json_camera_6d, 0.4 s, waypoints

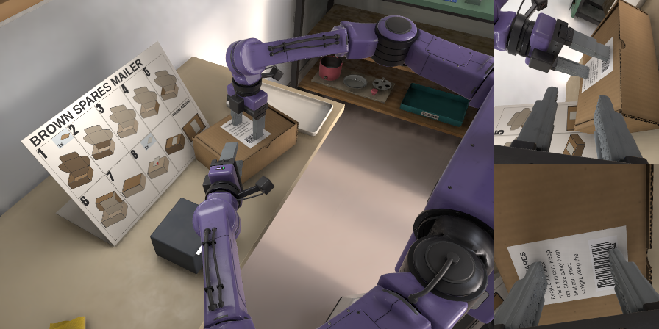R 1 -99 1053, 1 67 74, 70 52 -48, 66. L -30 -18 900, 12 -60 79, 20 79 57, 40. Base. Camera 794, -2 -68 -73
{"right": {"position": [0.001, -0.099, 1.053], "rotation": [0.710, -0.525, 0.470, 0.705, 0.520, -0.482], "gripper": 0.066}, "left": {"position": [-0.030, -0.018, 0.900], "rotation": [0.973, -0.092, -0.213, 0.201, 0.795, 0.573], "gripper": 0.040}, "base": [0.000, 0.000, 0.000]}

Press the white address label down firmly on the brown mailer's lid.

{"right": {"position": [0.002, -0.106, 1.045], "rotation": [0.709, -0.526, 0.470, 0.705, 0.503, -0.501], "gripper": 0.066}, "left": {"position": [-0.033, -0.019, 0.902], "rotation": [0.972, -0.094, -0.214, 0.202, 0.795, 0.572], "gripper": 0.040}, "base": [0.000, 0.000, 0.000]}
